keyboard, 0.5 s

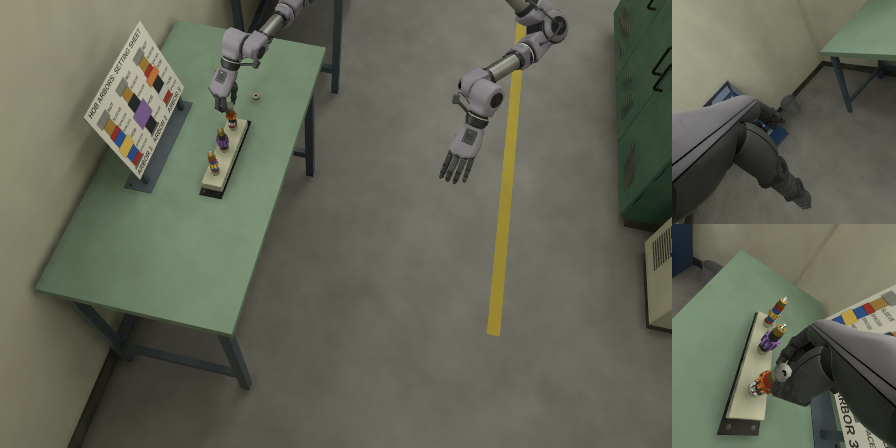R -316 1515 1325, 1 100 0, -50 1 -86, 22, tips 15 28 124, 22 66 125, 5 65 125, -12 41 57, -27 38 52. L 390 1372 1001, 0 100 0, 48 0 88, 96, tips 15 12 123, 26 -105 124, 5 -106 125, -16 -106 122, -40 -102 103. Base. Camera 1677, 3 87 50, 100 -3 0

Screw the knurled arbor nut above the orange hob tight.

R> a1 e58 x15 ring 0 2 0 little 0 2 -2
